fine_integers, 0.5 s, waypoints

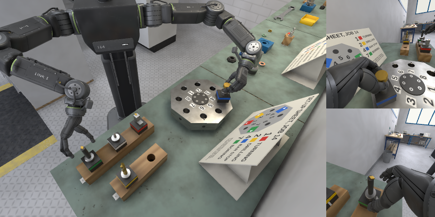R 616 -153 155, 47 30 -83, 53 -85 0, 68, tips 13 -1 104, 18 80 105, 3 80 105, -10 80 102, -24 81 89. L 442 482 151, -6 -57 -82, -97 23 -9, 15, tips 13 -26 105, 18 -56 106, 3 -52 106, -10 -47 102, -23 -49 92. Base. Camera 957 53 720, -62 15 -77, 23 97 1
61649,-15339,15529,-27488,-7965,-8399,6850,1264,-115,10427,1765,7980,10495,342,8009,10523,-1044,8038,10219,-2379,8136,8920,44221,48233,15072,16094,-21062,6108,1485,1306,-2640,10452,1784,-5576,10557,341,-5194,10580,-1010,-4690,10218,-2275,-4879,9208,0,0,0

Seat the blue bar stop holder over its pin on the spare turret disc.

62443,-14909,9031,-27442,-7768,-8405,6899,1276,-197,10405,1761,7984,10493,336,8081,10521,-1048,8021,10220,-2377,8163,8964,44482,49924,17416,16088,-20986,6035,2576,1260,-1923,10456,1788,-6325,10532,339,-5971,10581,-1004,-5594,10203,-2278,-5814,9208,0,-12,-1
